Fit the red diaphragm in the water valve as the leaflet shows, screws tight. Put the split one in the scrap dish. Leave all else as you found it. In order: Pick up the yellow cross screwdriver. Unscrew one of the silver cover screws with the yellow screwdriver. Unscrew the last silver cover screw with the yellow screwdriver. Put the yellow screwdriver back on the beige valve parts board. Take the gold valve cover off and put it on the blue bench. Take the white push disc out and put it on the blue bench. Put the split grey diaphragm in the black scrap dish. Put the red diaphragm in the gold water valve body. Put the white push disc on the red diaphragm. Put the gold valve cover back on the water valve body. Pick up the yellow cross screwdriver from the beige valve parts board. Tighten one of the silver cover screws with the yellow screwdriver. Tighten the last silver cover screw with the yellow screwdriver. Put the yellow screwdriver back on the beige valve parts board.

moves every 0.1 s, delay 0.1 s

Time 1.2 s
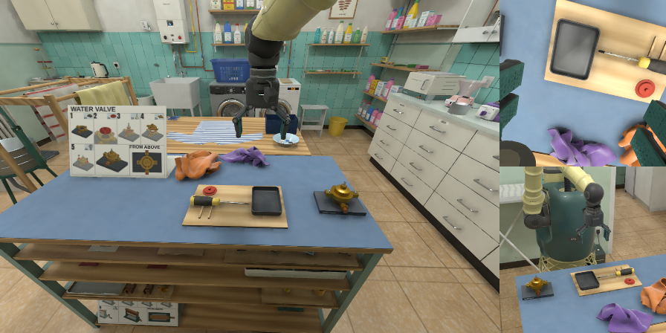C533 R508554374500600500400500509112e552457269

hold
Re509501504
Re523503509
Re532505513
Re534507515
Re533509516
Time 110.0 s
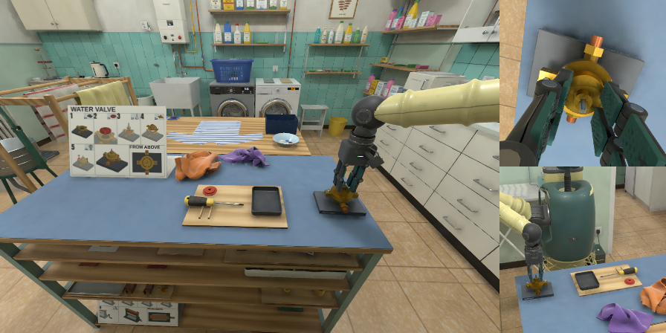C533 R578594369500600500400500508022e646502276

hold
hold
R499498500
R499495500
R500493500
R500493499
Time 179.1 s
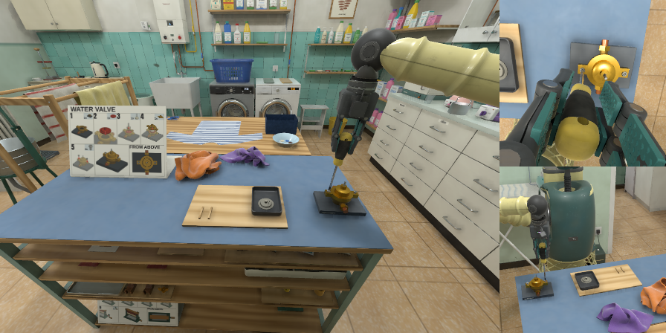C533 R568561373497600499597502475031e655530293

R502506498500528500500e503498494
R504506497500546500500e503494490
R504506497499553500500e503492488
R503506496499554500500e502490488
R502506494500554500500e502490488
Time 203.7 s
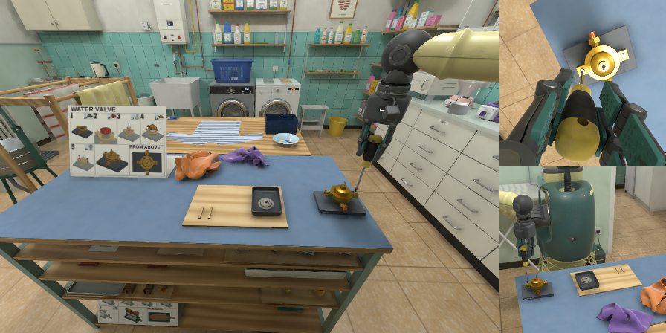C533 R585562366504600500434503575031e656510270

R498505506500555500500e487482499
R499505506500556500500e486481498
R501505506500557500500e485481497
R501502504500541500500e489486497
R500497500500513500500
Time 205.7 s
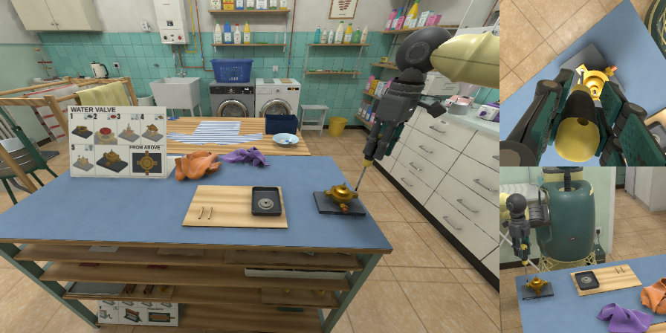C533 R590561365500600503421502439031e663523270

R501500505500450499500e504512506
R502500505500449500500e503510506
R502499505500449500500e502509506
R501499505500450500500e501509508
R499500506500449500500e500509509
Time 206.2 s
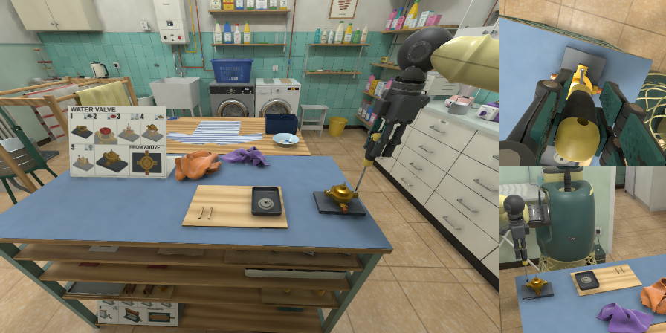C533 R592560368498600502503502400031e665529274

R497500506500449500500e499508510
R497500505500448500500e498507510
R496499505500447500500e498506511
R495499504500447500500e498506511
R495501503500454500500e498506510
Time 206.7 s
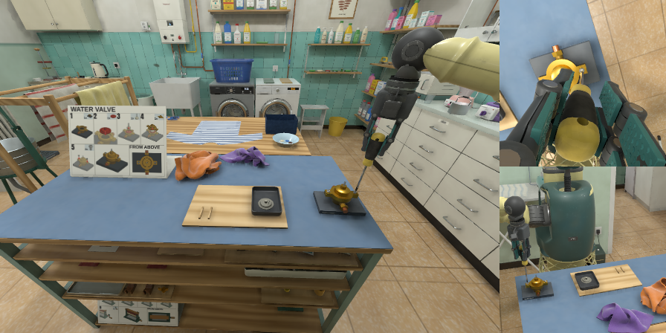C533 R590560371497600499584502446031e664533279

R496506502500474500500
R499509500500498500500
R502506498500525500500
R504505497500545500500e504498490
R504506495500553500500e504498489
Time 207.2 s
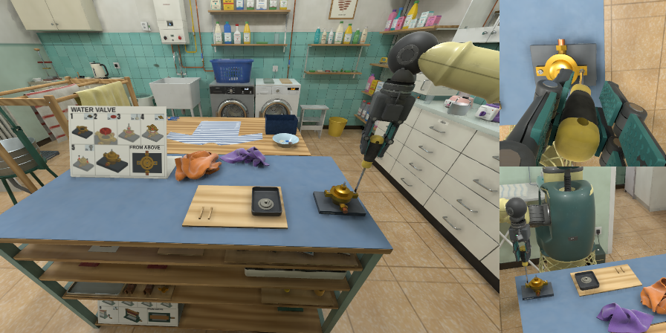C533 R590562371498600500588502453031e664534281

R503505494500554500500e503496489
R502505494500553500500e502495490
R502505495499553501500e501493490
R500505495499553501500e501493491
R498506495499552500500e500493493
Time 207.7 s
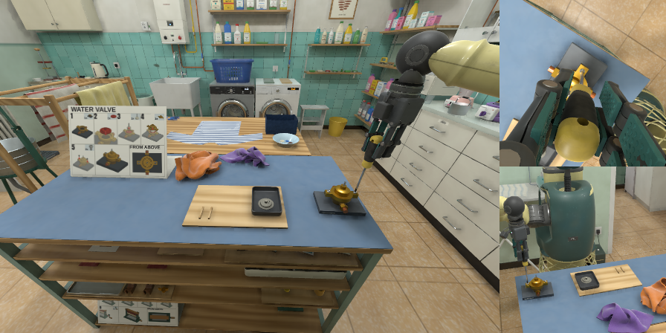C533 R592562368498600502511503401031e666531275

R497506496499551500500e499492494
R496506495500551500500e498492494
R497506495500552501500e498491494
R496506496500552501500e496489496
R495505498499553501500e494487498
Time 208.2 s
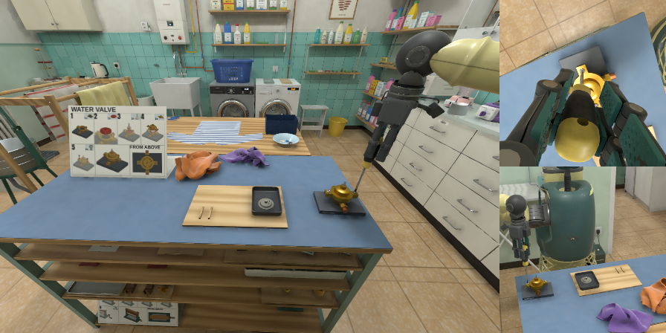C533 R590562365500600504426503433031e665526271

R493505499499553500500e492486500
R493505500499553500500e491485501
R494505501499553501500e490484501
R494505503499554501500e490484501
R495505504499554501500e489483501
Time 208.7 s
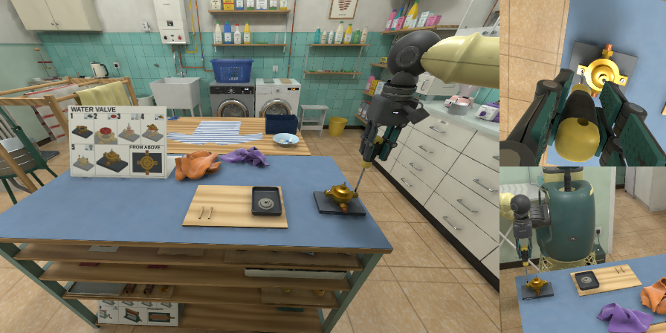C533 R587562365503600502403502523031e661518270

R494505503500554500500e489483501
R495505504500555500500e489483500
R497505505500556501500e487482500
R498505508499557501500e487482499
R500505506500557501500e487482498
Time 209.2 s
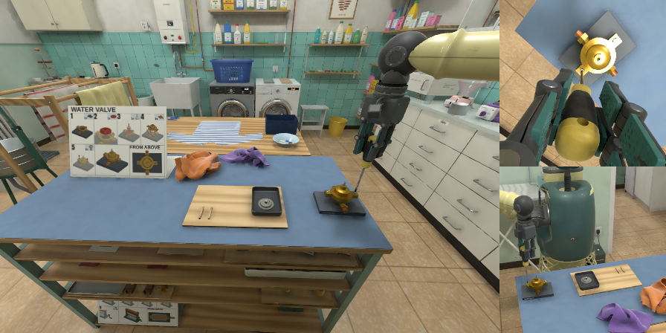C533 R585562367503600499467502594031e654508270

R502505506500557501500e487482496
R503503504500544501500e490486496
R501498502499517500500e495494499
R499495500499498499500
hold
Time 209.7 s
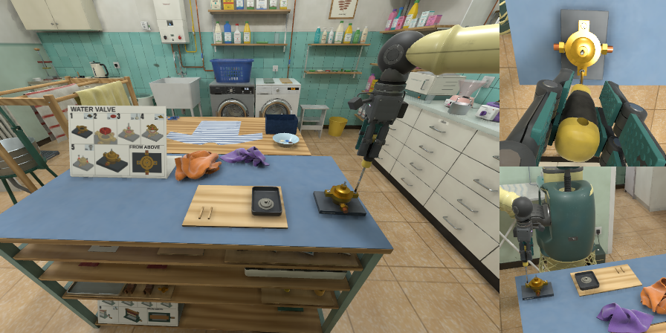C533 R585562369501600497532502595031e648500269

R500497499500499500500
hold
hold
R498499496501477500500e508510500
R499499493501454501500e515519500
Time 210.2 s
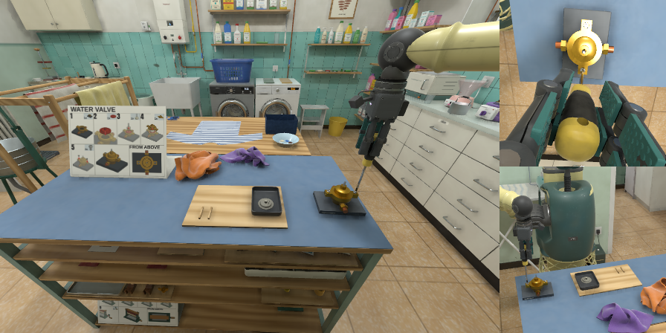C533 R585561369502600497526502597031e648500269

R501500493500445501500e517522501
R501500493500445500500e515521503
R501499495500445500500e513519503
R502499496499446500500e511518503
R504500497499447500500e511518503
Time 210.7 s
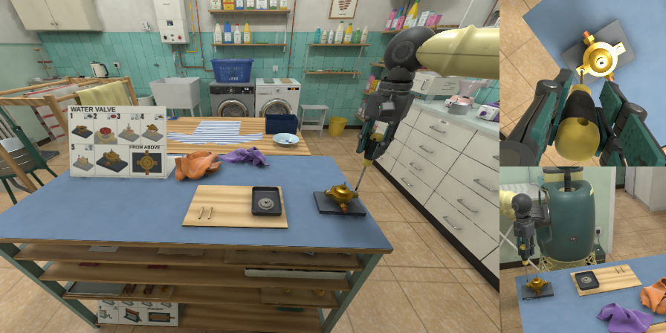C533 R586560366502600500432501573031e656510269

R505501497500448500500e511518502
R505500498500448500500e510517502
R505500499500447500500e508516503
R505500501500447500500e507515503
R505500502500448500500e506514503
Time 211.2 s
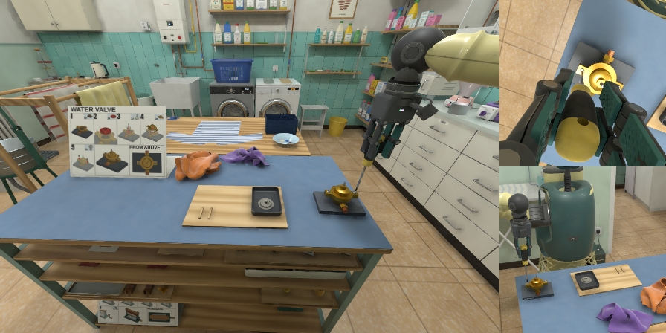C533 R589561365501600501401501484031e662520271

R504499502500449499500e505513504
R503500503500450499500e504512505
R503500504500450500500
R502500504500449500500
R501499505500450500500e502511508
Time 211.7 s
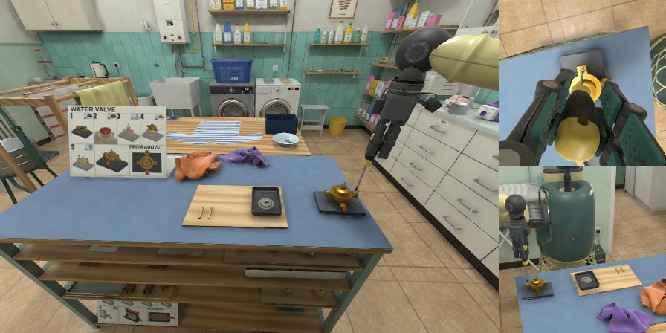C533 R591561366500600502456501410031e664526273

R500499506500449500500e502513510
R499500506500448500500
R498500505500448500500
R497499505500447500500e499507509
R496499505500447500500e499509511
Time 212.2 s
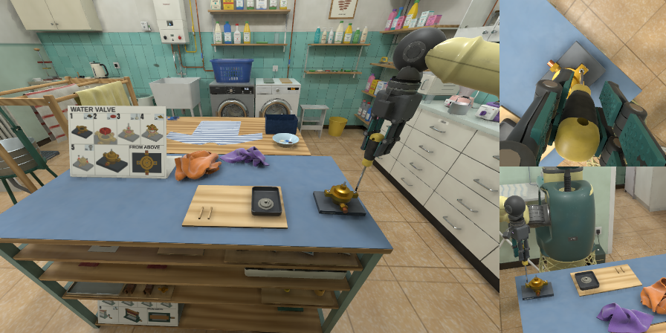C533 R591561369498600500548501412031e664531277

R496500504500447500500e498508511
R495500503500448500500e498507510
R495503502500463500500
R497508501500484500500
R500508499500512500500
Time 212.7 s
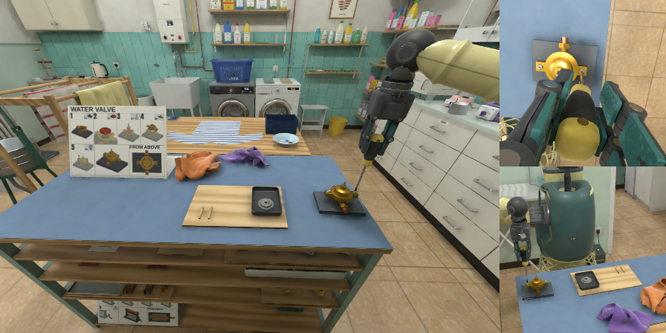C533 R589562371499600499597501475031e664535282

R503505498500537500500
R504504497500550500500e503497491
R504504496500553500500e503498491
R503504495500554500500e503496490
R502504495500554500500e502494490
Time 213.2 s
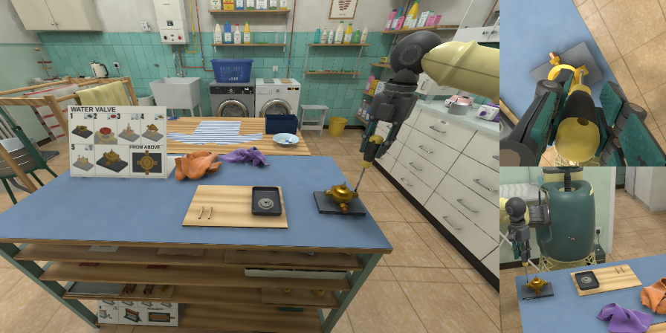C533 R591562370499600501556501417031e665533279

R501504495500553500500e501493491
R499504495500553500500e500493492
R498504495500553500500e500492492
R499504495500554501500e499491493
R498504496500553501500e498491494
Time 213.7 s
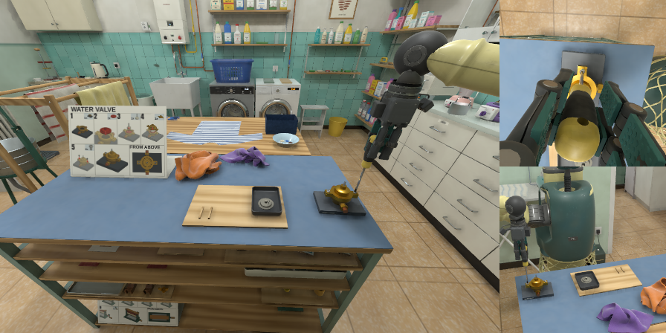C533 R591562367500600502463502407031e665529274

R496504496500553500500e497490495
R495504498499554500500e495488497
R494503499499554500500e494486497
R494503499500553500500e493486498
R494503500500554500500e494486497
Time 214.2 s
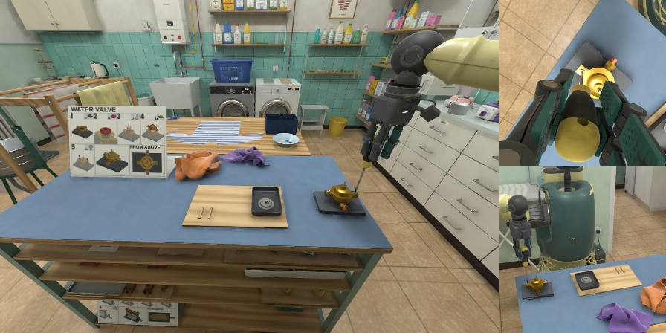C533 R589562365501600501402502479031e663523272

R494503501500554500500e492485498
R494504502500553500500e491485499
R495504504500554500500e491484499
R497504505500555501500e490483499
R498504506500556501500e489483498
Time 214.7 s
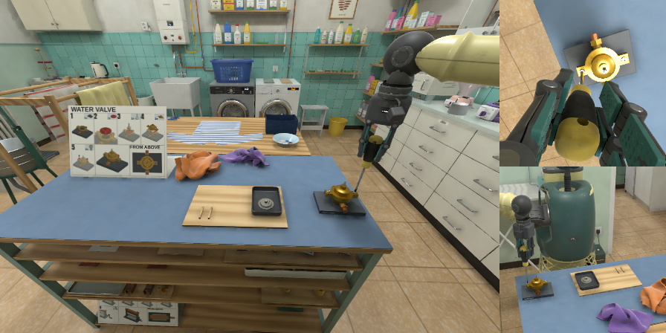C533 R586562366502600500428502570031e658514271

R498504506500556500500e488482498
R497504506500556499500e488482498
R498504506500556499500e487481497
R500503506500550500500e488483496
R500499503500526500500e494491497
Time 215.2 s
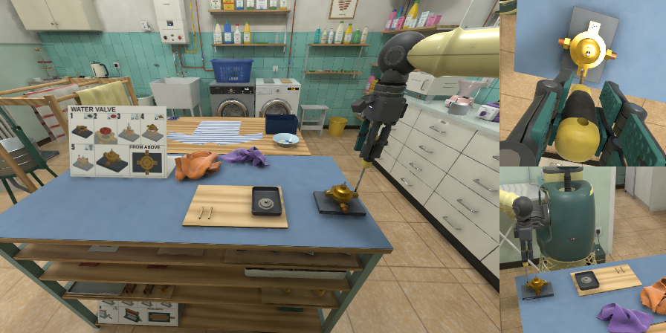C533 R585562369501600498521502598031e651504270

R500495498501497500500
R499494495501470500500
R499496494500452500500e512516503
R500499495499446500500e514521505
R502500495499445500500e514520504
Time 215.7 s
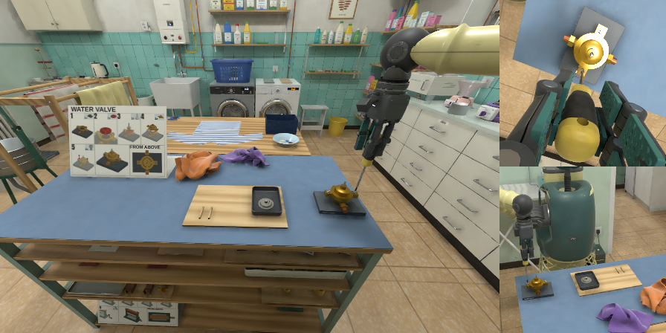C533 R585561367502600499484501599031e652505269

R502499494500446500500e513519502
R502499495500446500500e511518502
R504500497499447500500e510518502
R505500498499447500500e510517502
R505500498500447500500e509516502
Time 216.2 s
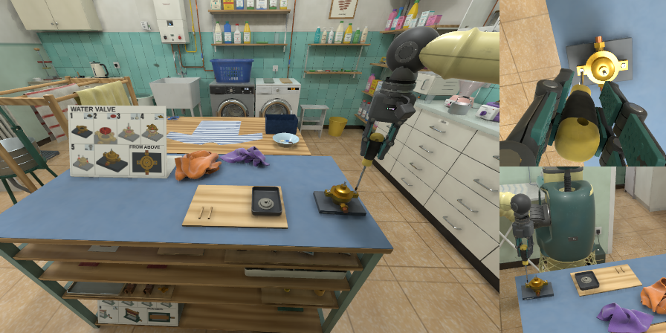C533 R587560365502600500408501540031e659516271

R505500499500447500500e508515502
R505500500500448500500e507515502
R505500502500449500500e506514503
R504500502500449500500e505513504
R503499504500449500500e504512505
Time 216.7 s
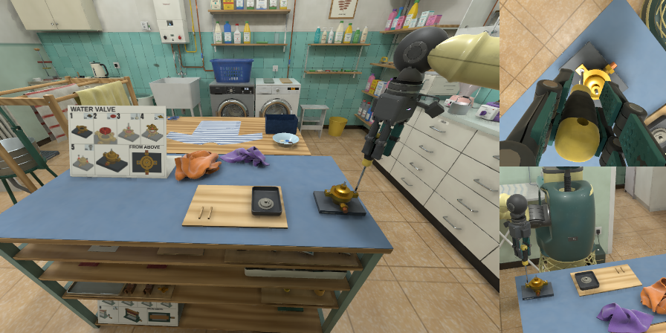C533 R590561365500600502415501447031e663524272

R502499504500450499500e503511506
R501499505500450499500e503510506
R501499505500449500500e502509506
R500500505500449500500e502509506
R500500505500448500500e501509507
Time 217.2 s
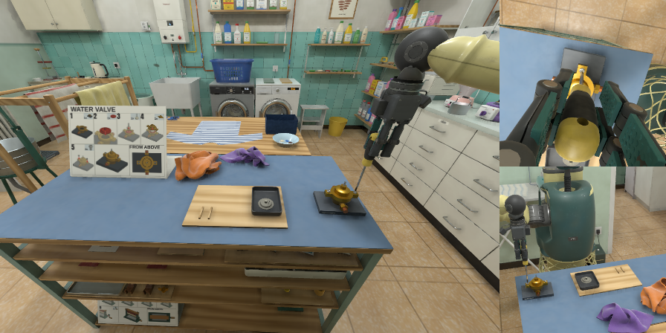C533 R591560368499600501494501400031e665530275

R499500505500448500500e500508508
R497500505500447500500e499508509
R496500505500447500500e499507509
R495500504500447500500e498507510
R494499503500449500500e498506509
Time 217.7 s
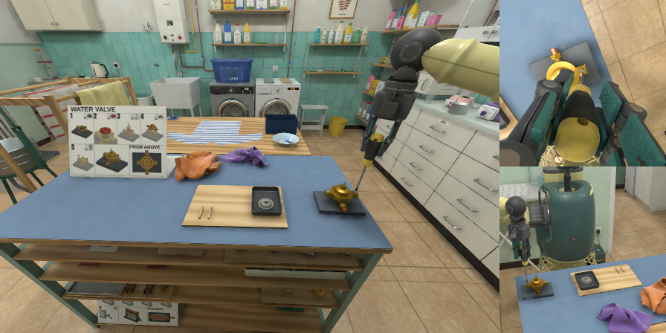C533 R590561370499600500579501439031e664534280

R496500501500465500500
R498499500500485500500
hold
hold
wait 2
R499505499
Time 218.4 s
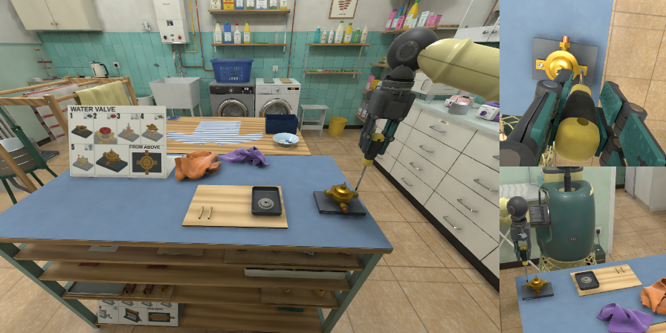C533 R589561371499600499597501476031e664535282

R499510499500504500500
R501508499500522500500
R504505499500542501500e503498493
R505505498500551501500e503498492
R503505497500553500500e503498492
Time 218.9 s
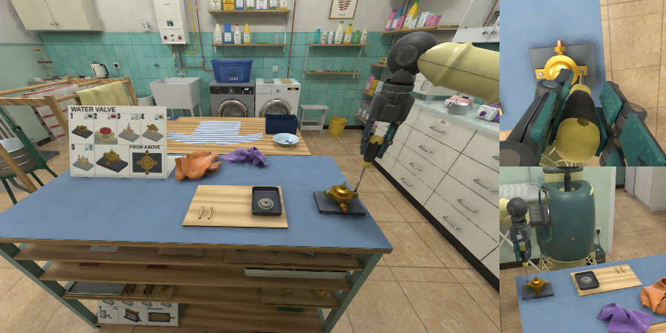C533 R590562371499600500585501448031e665535281

R503505496500553500500
R502505495500553500500
R501505495500553500500e501493491
R500505496499553500500e500494494
R499505496499553500500e499493494
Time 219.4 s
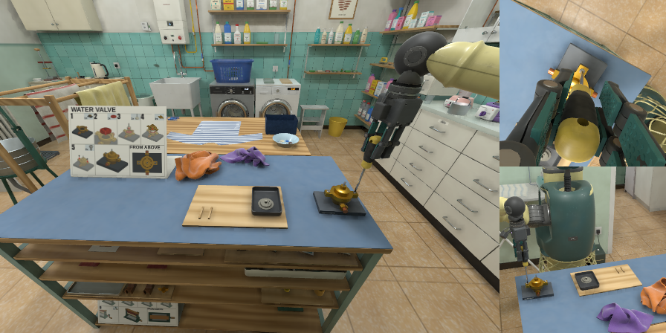C533 R591562368499600502505502400031e666532276

R498505494500553500500e498491494
R495504495500554499500e498490495
R496504496499554500500e496488496
R495504499498553500500e495488497
R495504498499553500500e494488498
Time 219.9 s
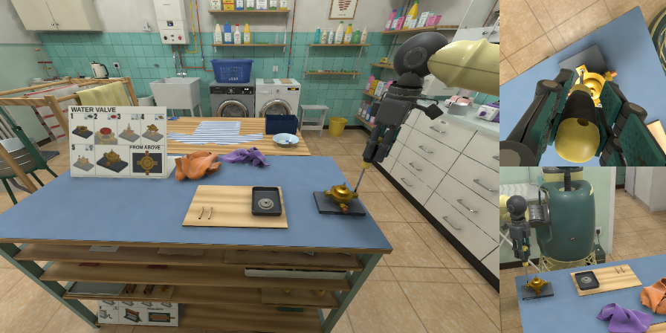C533 R590563365500600503420502441031e665527272

R494504499499553500500e493486499
R494504500499553500500e493485499
R494504501499553500500e492485500
R494504502499553500500e491484500
R496504503499554501500e490484500
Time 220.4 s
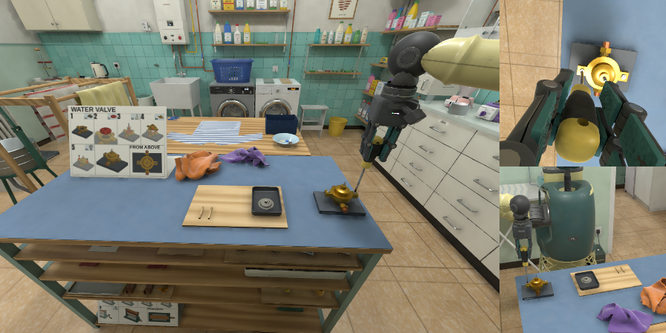C533 R587562365502600502406501533031e661519271

R496504504499555501500e489483500
R497504505499556501500e487482501
R496504506499555500500e488482500
R497504506499556500500e487482500
R500504506499556501500e488482498
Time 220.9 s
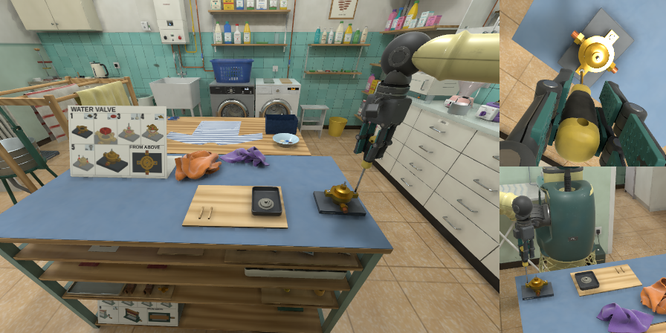C533 R585562367502600500477501597031e655509270

R501502505499544501500e491486497
R501497502499517501500
R499495499499488500500
R499495495500463500500e508512502
R499497494500449500500e513519503
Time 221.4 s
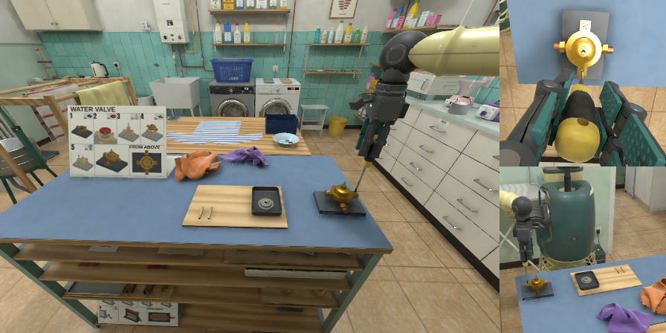C533 R585562369501600498525502597031e651504269

R501500493500445500500e513520503
R502500494500446500500e512518502
R503500494500446500500e512518502
R504500495500447500500e510517502
R504501498499447500500e509517503
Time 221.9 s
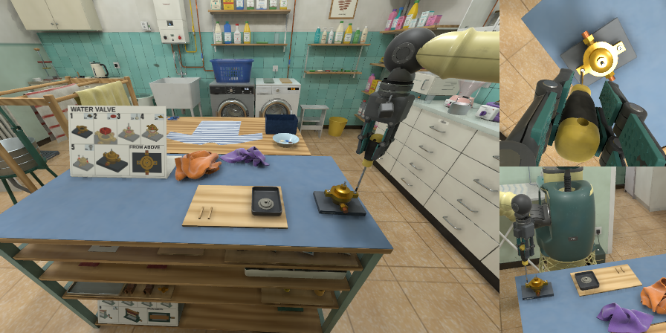C533 R586561366502600500434501575031e658514270

R505500499500447500500e508517504
R505499500500447500500e508516503
R505499500500447500500e507515502
R504499501500448499500e506513503
R503500502500449499500e505512504
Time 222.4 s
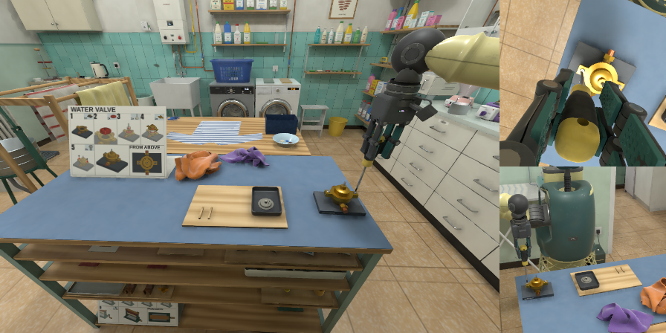C533 R589561365501600501401501486031e663523272

R504499503500449500500
R504499503500449500500
R503500504500450500500e503512506
R501500506500450500500e502512508
R500500506500449500500e501510508
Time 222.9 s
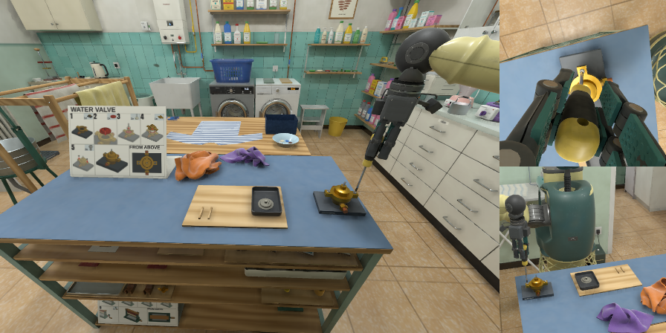C533 R591561366500600502453501412031e665529274

R499499506500449500500e500508508
R498500506500448500500e500508509
R497500506500447500500e499508510
R497500505500447500500e499507509
R496500504500447500500e498507509
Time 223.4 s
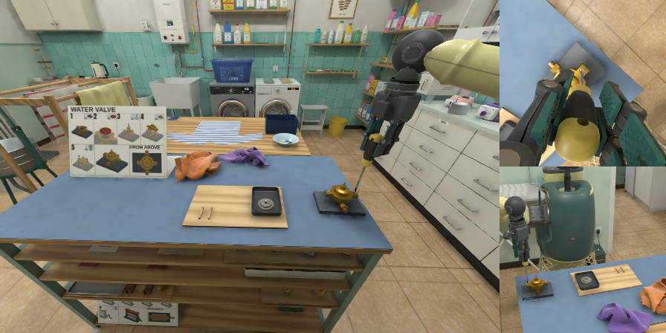C533 R591561370498600500546501411031e665534279

R494499503500447500500e498506509
R494500502500452500500e499506508
R496505500500471500500
R498509499500495500500
R502507499500523500500
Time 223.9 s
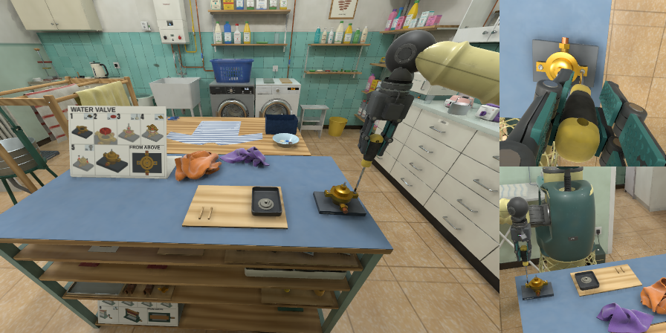C533 R589562371499600499597501475031e664537283

R505505499500544501500e503499492
R505505497500553501500e504499490
R503505496500553500500e503497490
R502505495500553500500e502494490
R501504495500554500500e502494490
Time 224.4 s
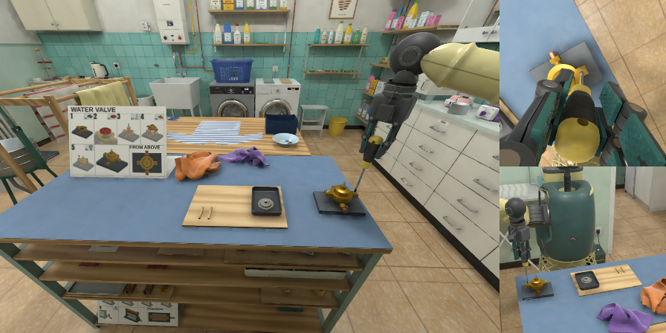C533 R591562370498600500557501418031e665535279

R500504495500554500500e502494491
R499504494500554500500e501494492
R499504494500553501500e501493491
R499504495500553501500e500492492
R498505497499554501500e498491495
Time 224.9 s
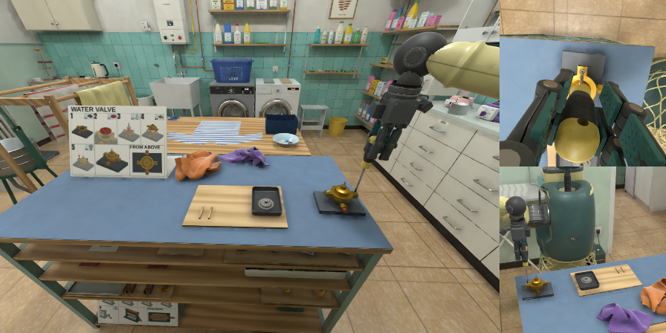C533 R591563367500600502464502407031e666531275

R496504497499554500500e496489497
R495504498499553500500e495488497
R494504497500553500500e494488498
R494504498500554500500e493487499
R494504501499554500500e493486500
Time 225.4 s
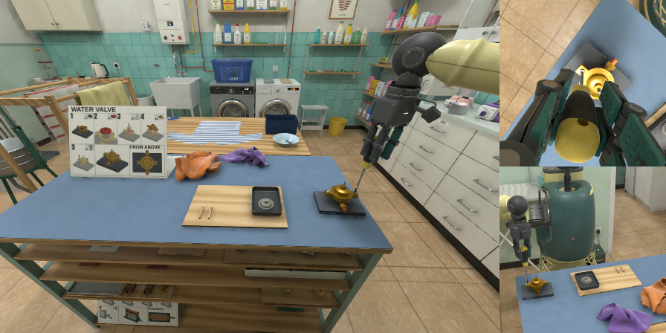C533 R589563365501600502403501477031e664525272

R494505502499554500500e492485500
R494505503499553500500e491485500
R496505502500542500500e494489499
R501500500500490500500e502503500
hold
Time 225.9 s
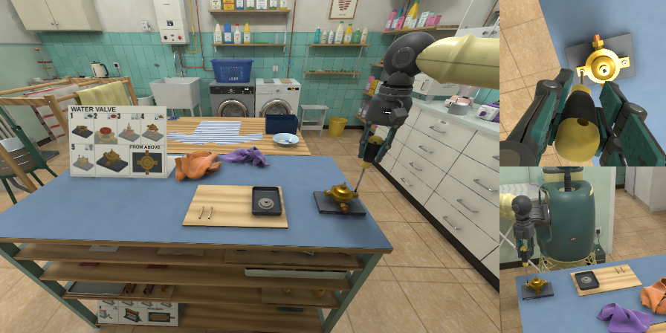C533 R586563365503600501420502560031e660517272

hold
hold
hold
R499498500500505500500
R498495501500510500500
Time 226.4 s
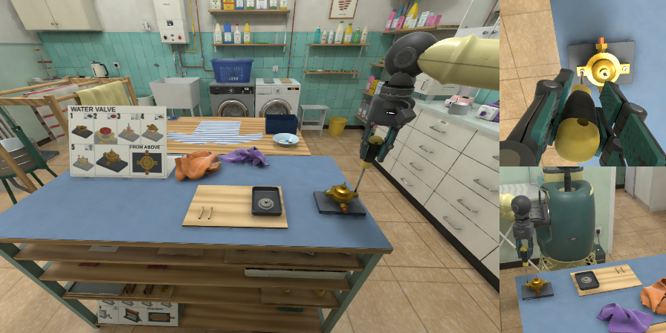C533 R587563365502600501410502543031e661519272

R498486500500506499500
R495477500499497497500
R485467500498483493500e482480512
R472464501497473489500e471473521
R455477501496471487500e464471528
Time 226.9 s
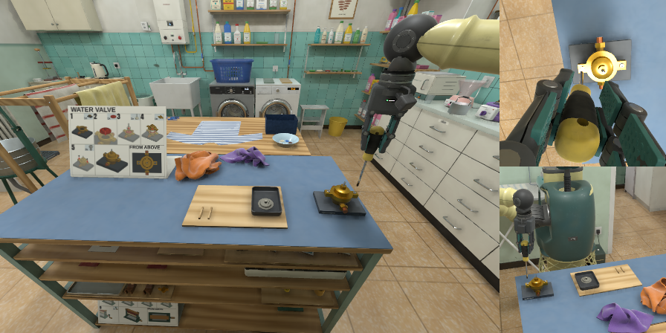C533 R584554365507600500409506541031e655513274

R444493501495474488500e458469530
R442502501495476490500e450463526
R442502501494477491500
R442502501493477491500
R440505503492477491500e448484535
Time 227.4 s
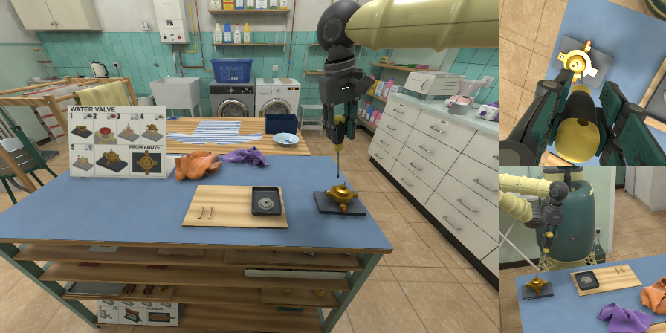C533 R557548366528596499404527492031e632495288

R441508504491478491500e447490537
R441511502491478490500e445493536
R442513502489477490500e443497535
R442515502488477490500e441501535
R443518501487477490500e439505534
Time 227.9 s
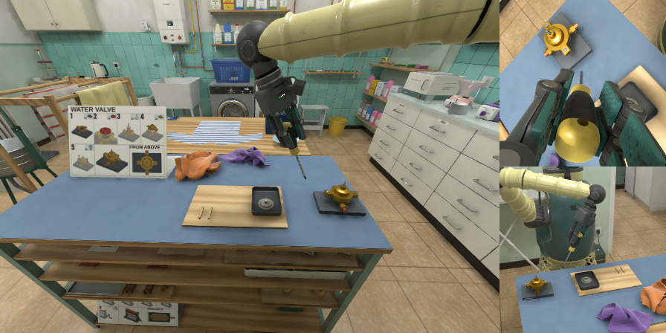C533 R525553368545589498423538449031e602489308

R444519502486478490500e438509532
R446520504485479490500e438512530
R448521503485479490500e432504518
R448523504484480490500e430506513
R448523503483480491500
